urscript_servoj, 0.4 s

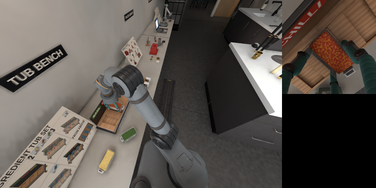R joints -51 -18 34 98 -18 51 150, 320 500 122, 8 5 -100, 100 -1 8, 81. Torso joints 793. Base. Camera 12 190 780, 59 17 -79, 29 -96 0
servoj([-0.8944, -0.3155, 0.6021, 1.7067, -0.3196, 0.8853, 2.6155])
rq_move(94)
set_torso([0.793])
set_base([0.000, 0.000, 0.0000])

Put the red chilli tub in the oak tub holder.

servoj([-0.8907, -0.3202, 0.6077, 1.7261, -0.3039, 0.8619, 2.6182])
rq_move(116)
